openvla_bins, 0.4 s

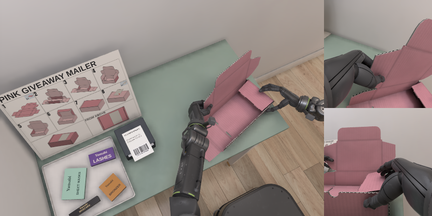R 407 -30 988, -83 27 49, -35 -93 -7, 71, tips 13 -2 104, 17 81 105, 3 81 105, -11 82 102, -24 81 89. L 174 -13 934, 72 -30 62, 63 66 -42, 0, tips 13 -33 104, 18 -42 105, 3 -41 105, -10 -40 102, -24 -40 92. Base. Camera 1738, 0 -41 -91

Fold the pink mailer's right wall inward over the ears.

128 125 131 138 160 92 220 128 127 128 128 128 128 128 128 128 128 129 128 128 128 128 128 128 128 128 128 128 0 128 128 128 128 128 128 128 127 128 128 128 128 128 128 128 128 128 128
